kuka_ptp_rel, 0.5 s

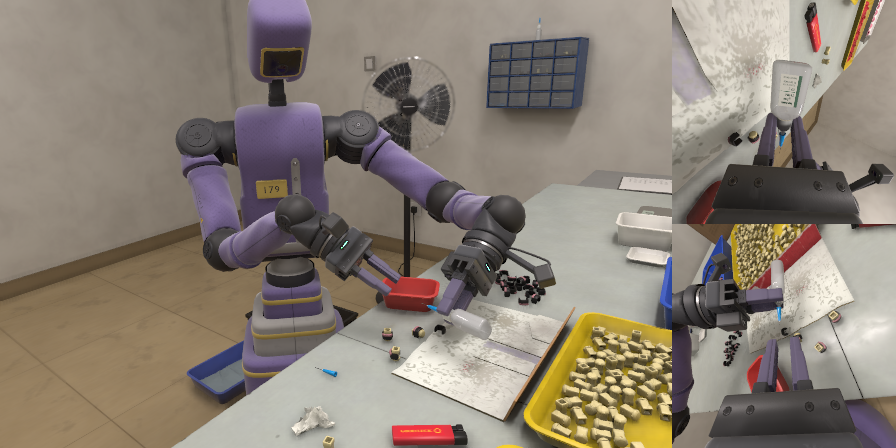R joints 45 -7 -37 92 -150 66 27, 446 149 841, 46 73 -51, 48 -69 -54, 14. L joints 49 44 -20 73 89 -70 -149, 503 225 813, 48 -63 -61, 29 -54 79, 16. Torso joints 230. Camera 1081 12 1139, -95 9 -30, 11 99 -4

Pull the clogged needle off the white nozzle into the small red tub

R: PTP_REL {A1 6.37, A2 -2.53, A3 -4.13, A4 -18.36, A5 9.01, A6 -16.03, A7 1.00}
L: PTP_REL {A1 -5.63, A2 -0.01, A3 4.90, A4 2.13, A5 4.29, A6 4.61, A7 0.55}
L: GRIP(0.0)
